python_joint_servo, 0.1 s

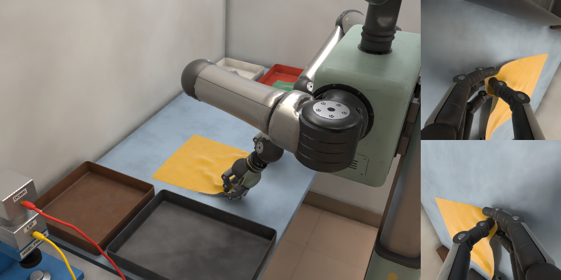R joints 74 68 -126 135 -17 -60 -63, 393 -258 30, 53 1 -85, -85 -1 -53, 0, tips 0 -1 143, 23 -6 144, 0 11 150, -23 -1 144. L joints 91 -15 -129 113 -75 -39 45, 393 -25 29, 53 0 -85, 85 1 53, 0, tips 0 4 145, 23 0 145, 0 -13 149, -23 4 144. Torso joints 772. Base. Camera -63 920 933, 40 -72 -56, -88 -48 0
right.servo_j([1.298, 1.193, -2.193, 2.362, -0.299, -1.044, -1.099])
right.gripper.move(0.000)
right.move_thumb(0.000, -0.001, 0.143)
right.move_index(0.023, -0.006, 0.144)
right.move_middle(0.000, 0.011, 0.150)
right.move_ring(-0.023, -0.001, 0.144)
left.servo_j([1.581, -0.269, -2.258, 1.980, -1.311, -0.684, 0.784])
left.gripper.move(0.000)
left.move_thumb(0.000, 0.004, 0.145)
left.move_index(0.023, 0.000, 0.145)
left.move_middle(0.000, -0.013, 0.149)
left.move_ring(-0.023, 0.004, 0.144)
torso.move(0.772)
base.move(0.000, 0.000, 0.000)

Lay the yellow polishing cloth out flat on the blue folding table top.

right.servo_j([1.232, 1.220, -2.151, 2.350, -0.239, -1.033, -1.183])
right.move_thumb(0.000, 0.007, 0.139)
right.move_middle(0.000, -0.005, 0.144)
right.move_ring(-0.023, -0.002, 0.144)
left.servo_j([1.564, -0.277, -2.280, 1.981, -1.319, -0.703, 0.805])
left.move_thumb(0.000, -0.007, 0.139)
left.move_index(0.023, 0.001, 0.144)
left.move_middle(0.000, 0.001, 0.144)
left.move_ring(-0.023, 0.005, 0.144)
torso.move(0.777)
